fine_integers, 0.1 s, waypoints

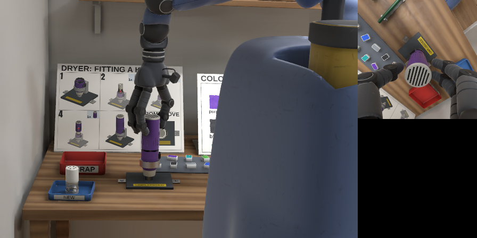R 670 127 168, 0 0 -100, -52 86 0, 60, tips 0 -42 176, 15 40 178, -15 40 178. Camera -844 617 584, 91 -34 -24, -34 -94 4
66966,12667,16835,-8440,30255,32,5990,0,-4199,17640,1517,4042,17802,-1517,4040,17802

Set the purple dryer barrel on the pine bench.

66994,12709,16824,-957,31463,20,3963,0,-2999,17640,1517,2842,17802,-1517,2840,17802
